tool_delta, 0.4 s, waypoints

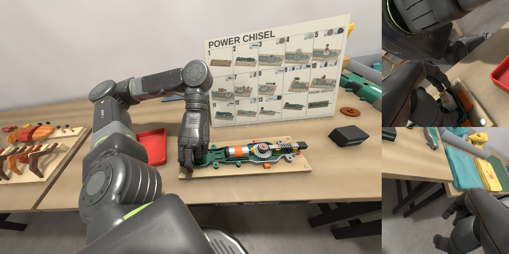R 437 224 -106, 7 100 -6, 67 0 74, 18, tips 15 24 124, 15 70 125, 6 43 74, -10 41 66, -22 39 59. L -58 331 206, -10 98 -14, 17 16 97, 41, tips 15 -19 123, 24 -75 125, 6 -76 125, -10 -40 63, -22 -39 57. Base. Head 54 39. Camera 378, -12 71 70, 99 16 0

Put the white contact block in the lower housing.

R501501500500500500499t499500500i500500500m500500499r500500499l500500499 L501500490501500500512t499512501i500499500r500500503l501500502 B500501500
